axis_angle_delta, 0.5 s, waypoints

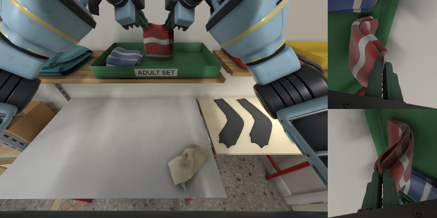R 682 -17 1232, 74 35 -58, -62 0 -79, 4. L 686 70 1235, 75 -32 -58, 61 0 79, 4. Base. Head 0 46. Camera 199 0 1300, 70 0 -72, 0 -100 0

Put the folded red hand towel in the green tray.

right position: -4.4 0.0 -6.0; rotation: 0.01 1.00 0.01 7.9; gripper: 0.0
left position: -4.4 0.0 -6.1; rotation: -0.02 1.00 -0.02 8.2; gripper: 0.0
base: 0.0 0.0 0.0
head: 0.0 0.1
